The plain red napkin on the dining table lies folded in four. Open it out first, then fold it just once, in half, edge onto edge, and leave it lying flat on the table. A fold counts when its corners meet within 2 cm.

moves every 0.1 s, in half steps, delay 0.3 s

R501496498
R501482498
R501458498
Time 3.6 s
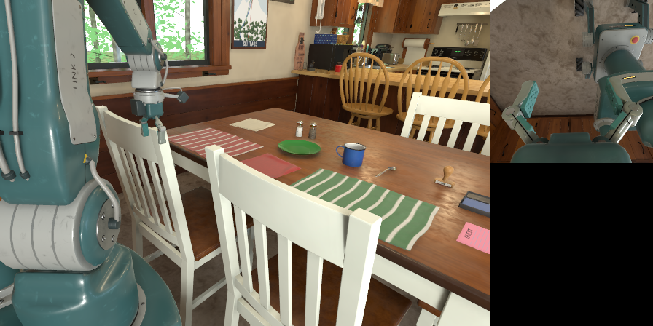C523 R443557425500600500571500430070

R520442488
R548438476
R574450465
R590470456
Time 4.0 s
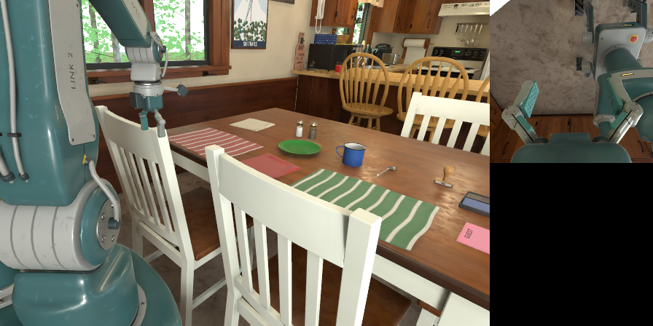C523 R443552424500600500572500430070

R598482452500502500500
R600484453
R600484453
R601484451
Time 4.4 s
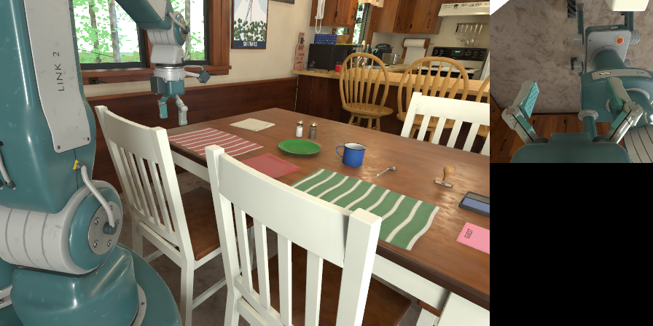C523 R460543417499600500571501430070

R601484449
R598486446499502497500
R594488442
R590488434
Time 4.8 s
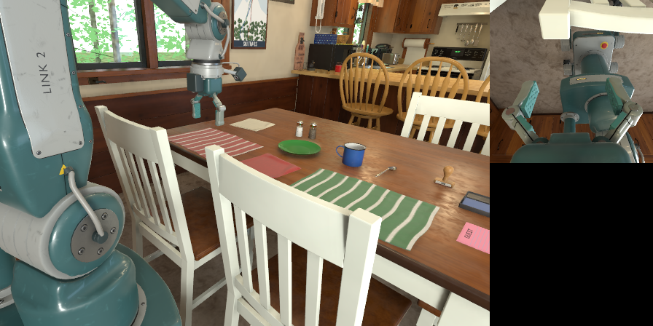C523 R479540408499600501571501429070

R585490426498506499500
R579490419498518499500
R572492414499526497500
R564494407499532497500
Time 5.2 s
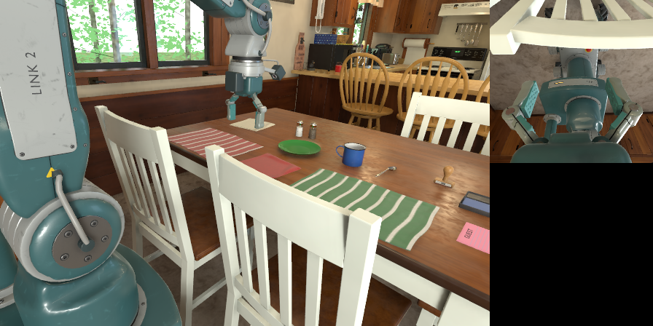C523 R500538396499600501570501429070

R558496402498534499500
R550498399500534500500
R544498397500534500500
R543498396498534499500
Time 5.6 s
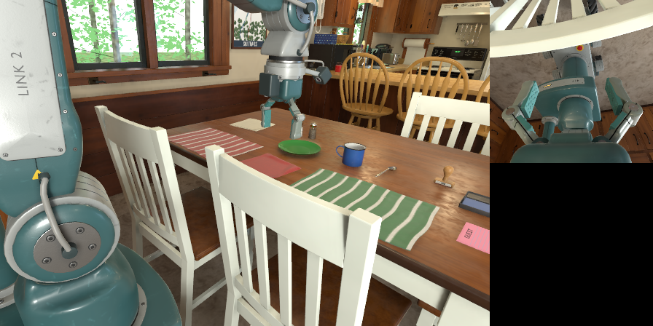C523 R516536377500600500556501417070

R539500395496534499500
R533500393498534499500
R524498389498534499500
R516500388498534499500
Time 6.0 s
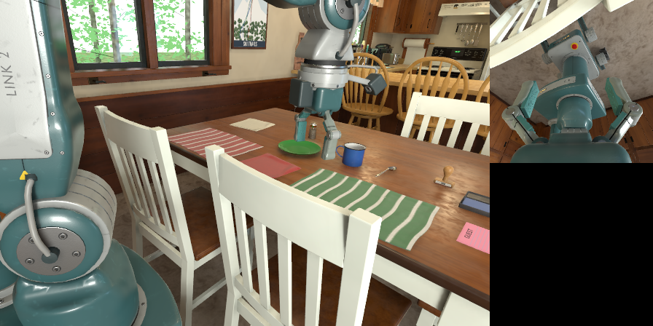C523 R526536355499600501533501406070

R507500389498536499500
R499500388498536499500
R488498388498536499500
R478498391498536499500
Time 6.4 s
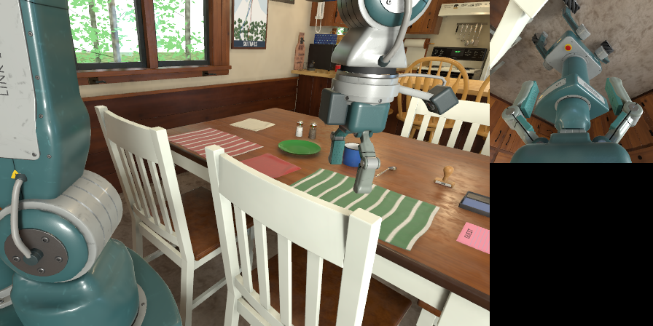C523 R532536329499600501504501400070

R471500392498534499500
R467500393497534501500
R464500394497534501500
R462500395498532499500
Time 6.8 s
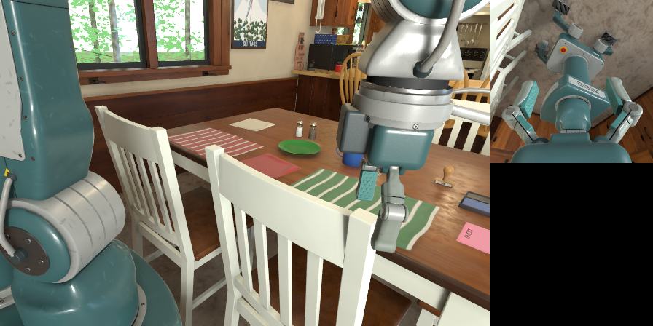C523 R529536305500600501478501403070

R462498395498532499500
R464498396499534502500
R467500408499530502500
R473500425497524501500
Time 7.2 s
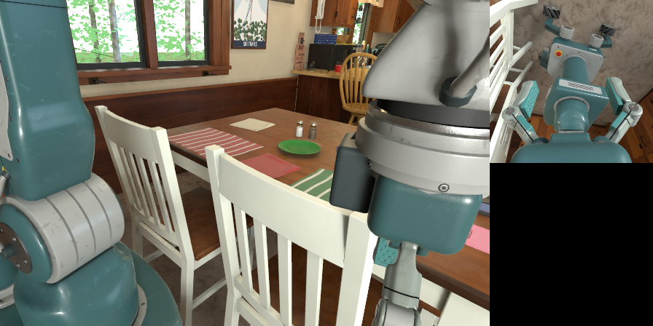C523 R521536281501600501454501411070

R484500453497514501500
hold
R499500497
hold
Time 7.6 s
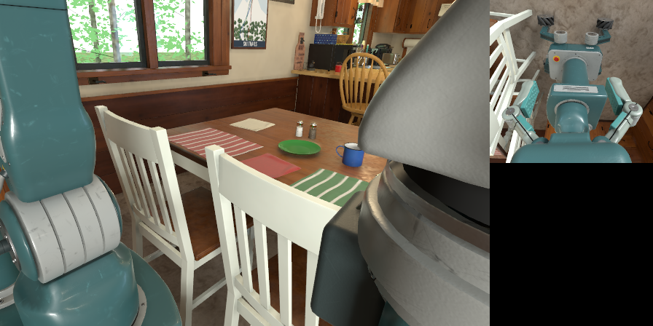C523 R514536263500600501437500422070

hold
B495500500
B482500500
B467500500
B458500499
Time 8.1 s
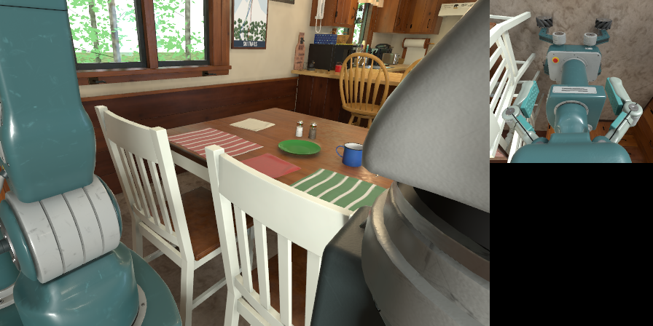C523 R514536262500600500436500423070

B460500499
B472500500
hold
B501501504
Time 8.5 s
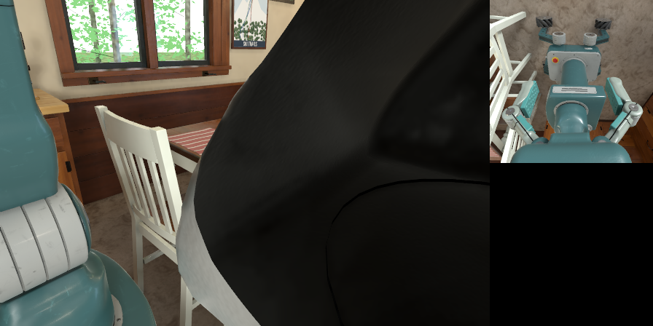C523 R507536255500600500436500423070

B503502510
B502502516
B502503522
B503505529
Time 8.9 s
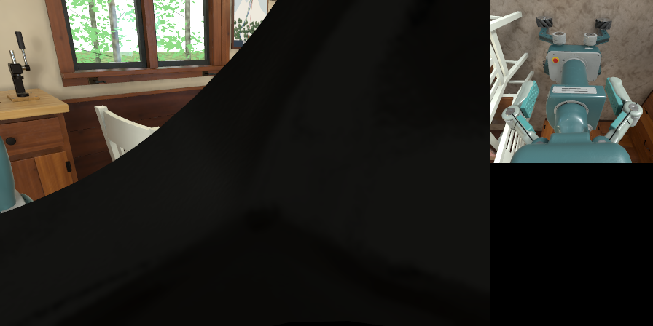C523 R500536248500600500436500423070

B504506535
B504507541
R497496501 B504507547
B505508552
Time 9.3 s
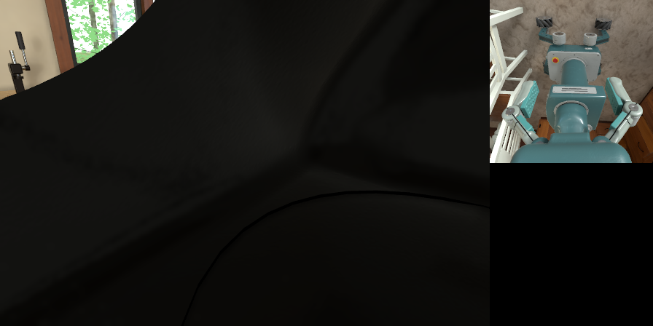C523 R505536255500600500442500418070

B506509556
B506510561
B506511566
B506512570
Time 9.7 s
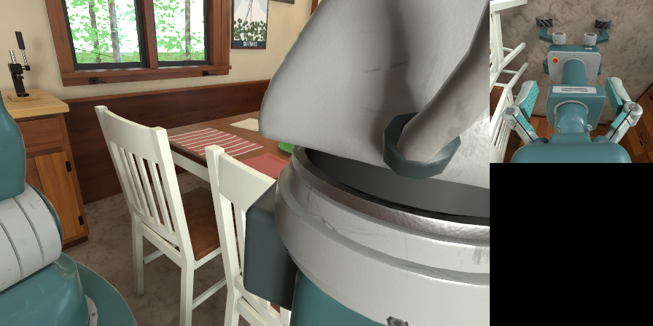C523 R510536268500600500452500412070

B507512573
B507512575
B508513578
B508513580
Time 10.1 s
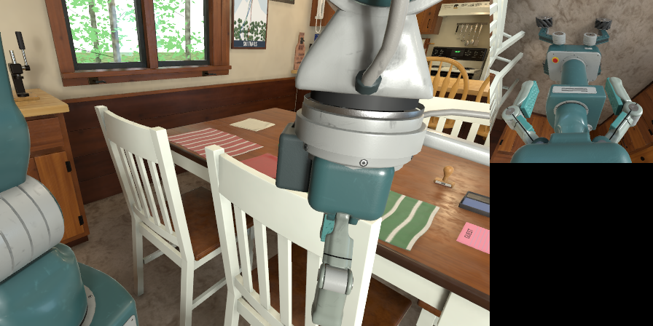C523 R515536294500600500473500404070

B508513581
B507514583
B507514583
B508514583
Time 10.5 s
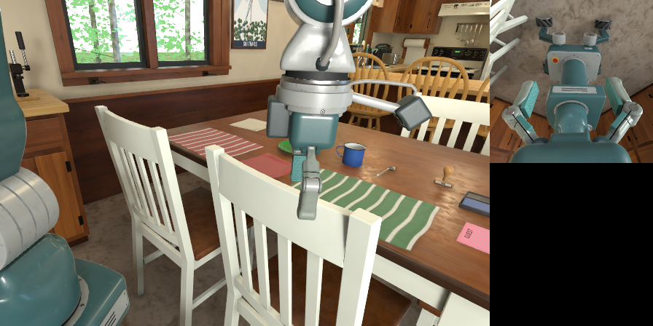C523 R514536322500600500497500400070

B508513583
B508513582
B507513579
B507513577
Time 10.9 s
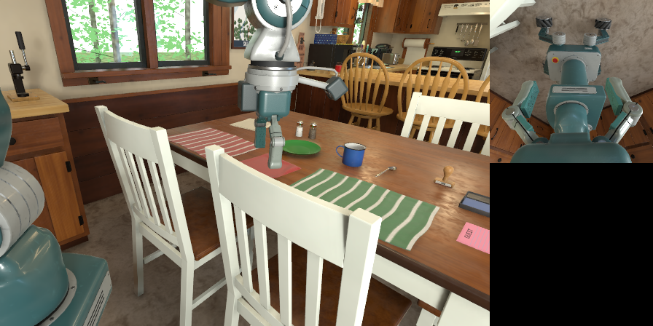C523 R507536347500600500519500402070

B507512575
B507512572
B507511569
B506510565
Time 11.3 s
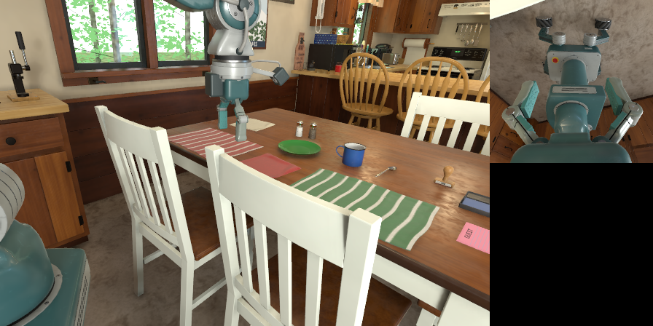C523 R492536376500600499546500411070

B506510560
B505509555
B505508551
B504507545
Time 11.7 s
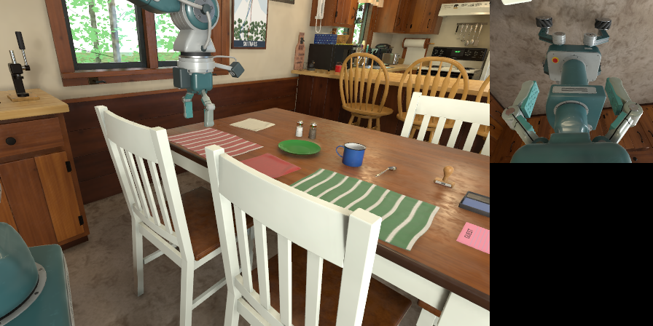C523 R474536394500600500564500423070

B504506539
B504506534
B503505528
B502503521
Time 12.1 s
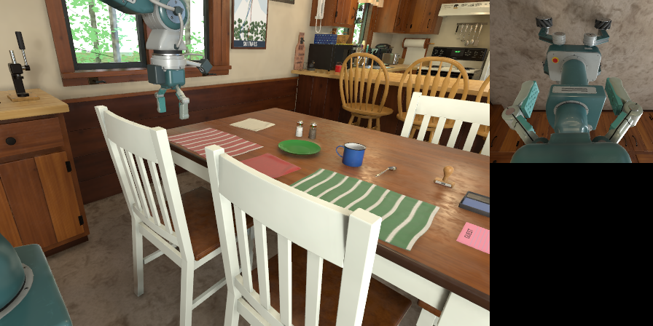C523 R459536405500600500575500434070

B501502515
B501501508
hold
hold
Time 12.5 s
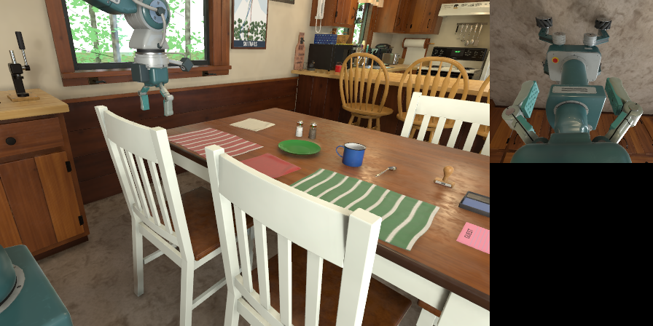C523 R450536410500600500581500441070

hold
B500498500
B502491500
B504480500
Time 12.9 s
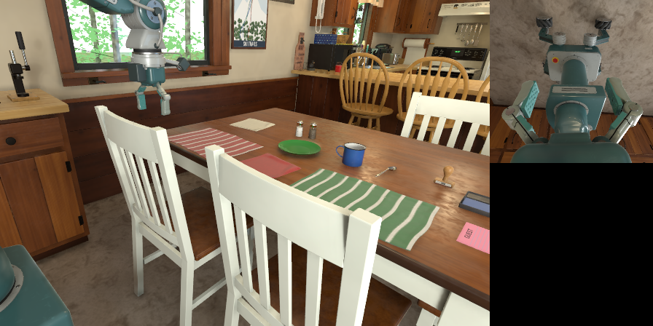C523 R449536410500600500581500442070

B506467501
B507456501
B509448501
B510442501
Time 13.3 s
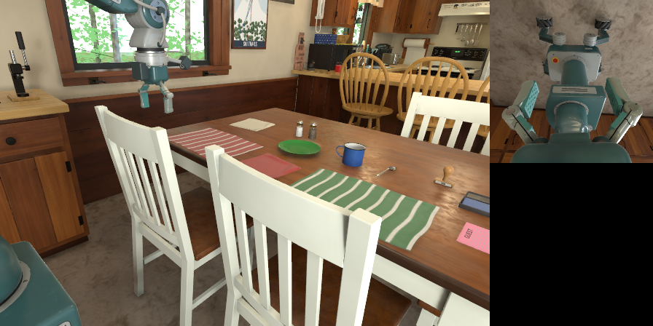C523 R450536413500600500581500442070

B511439500
B511439500
B511440501
B510444501
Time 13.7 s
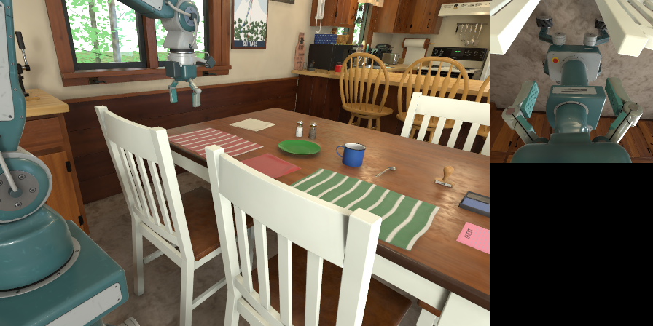C523 R464536437500600500582500442070

B509449501
B508457501
B506467500
B504478500
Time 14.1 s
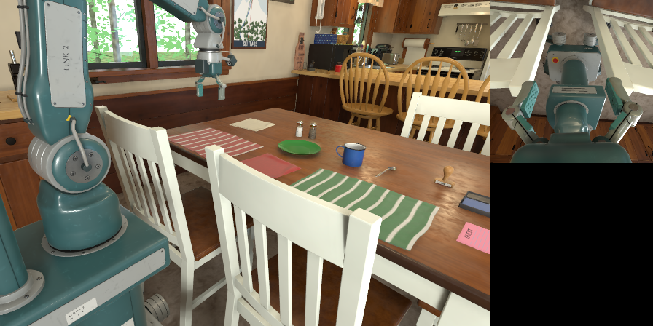C523 R475536458500600500582500442070

B502489500
hold
hold
hold
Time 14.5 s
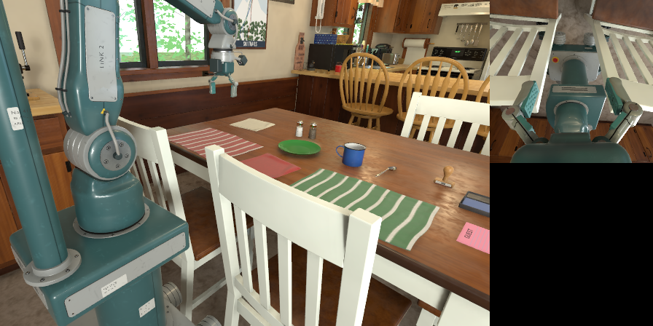C523 R484536472500600499582500442070

hold
hold
hold
hold
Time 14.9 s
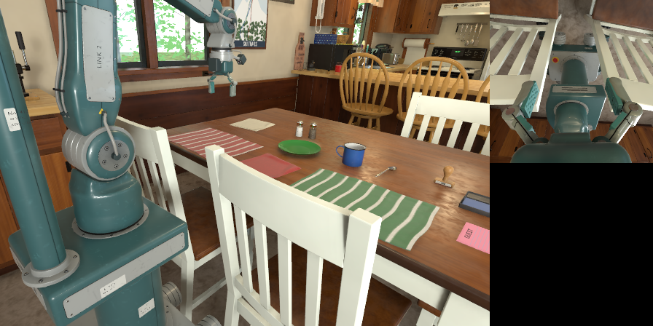C523 R483536471500600500582500442070

hold
hold
R508516512500502500500
R520538527500504500494
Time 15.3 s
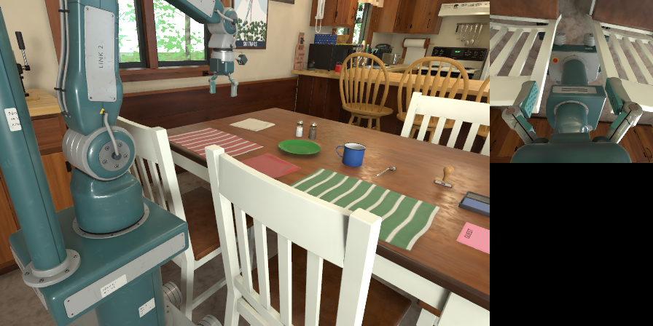C523 R484536472500600500582500442070

R528558539500508500500
R535570548500510500493
R537576553500510500500
R537576553503510499496
R537576553503510499500
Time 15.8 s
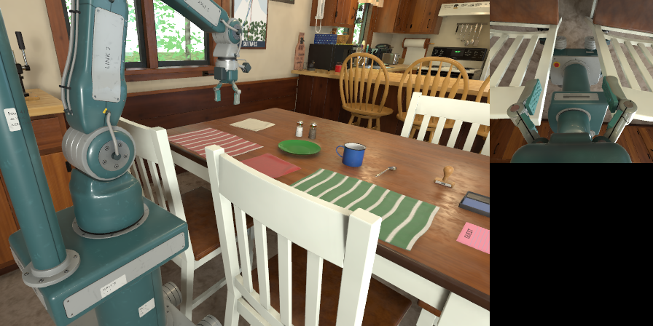C523 R486542476500600500580500440064

R539578554501510498495
R540578552501510498500
R538576551503510499496
R537576553502510501500
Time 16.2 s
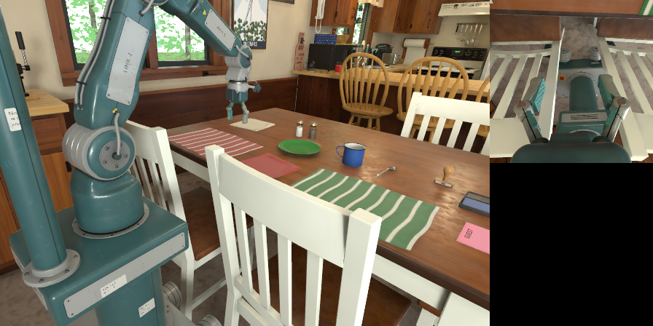C523 R495559488500600500575500434056

R537576553500510500496
R538576551501510498500
R537572549503510499500
R529560541503508499500
